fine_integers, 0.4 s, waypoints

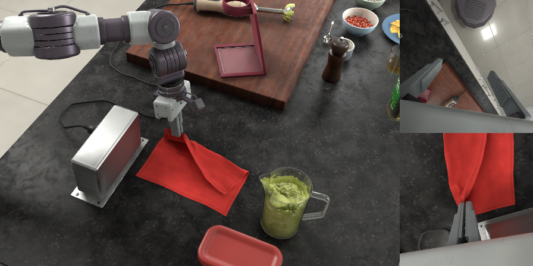R 610 -496 43, 4 -18 -98, -72 -69 10, 2. L 447 -12 317, 0 0 -100, 0 100 0, 104. Camera 325 -1323 1025, 26 62 -74, 93 -36 2
61047,-49588,4302,27483,-11531,1575,171,44669,-1236,31710,10,-31398,-15,10400

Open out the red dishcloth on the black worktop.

66181,-46209,3823,25857,-11352,3738,0,44590,-1376,31728,8,-31415,-12,10400
